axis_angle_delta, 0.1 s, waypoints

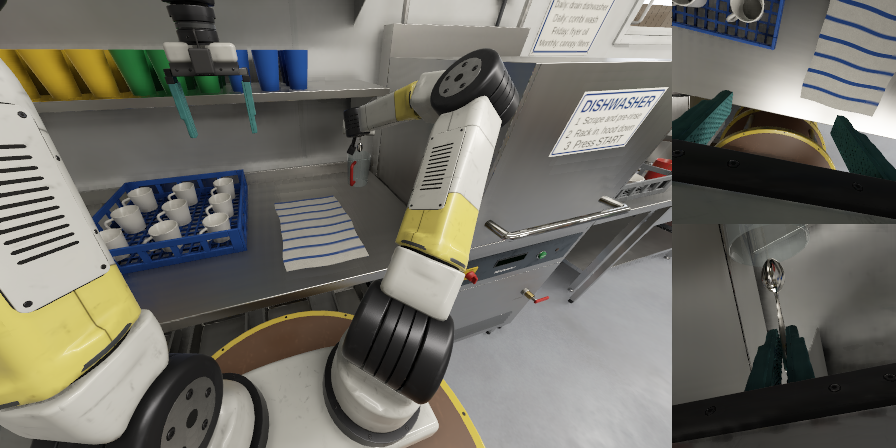R 840 -398 263, 85 -40 -33, 43 91 -1, 8. L 510 53 385, 0 0 -100, 0 -100 0, 110. Camera -52 -26 516, 77 -23 -60, -29 -96 0

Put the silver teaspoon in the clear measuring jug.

right position: 1.2 -0.2 -1.7; rotation: -0.85 0.00 0.53 1.7; gripper: 0.0
left position: 0.0 0.1 0.0
